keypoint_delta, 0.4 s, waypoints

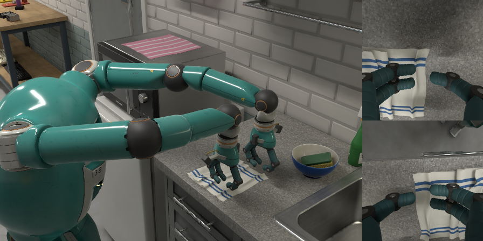R 116 758 1032, -1 100 2, -58 -2 81, 20, tips 0 -19 130, 12 18 130, -12 18 131. L 239 755 1115, 1 100 1, 59 1 -81, 20, tips 0 19 130, 12 -18 130, -12 -18 130. Camera 805, -1 46 89, 100 2 0

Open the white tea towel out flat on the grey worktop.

R502546492502500497497499504t500499500i500500500m500500500 L505545507503501497497501504t500501500i500500500m500500500
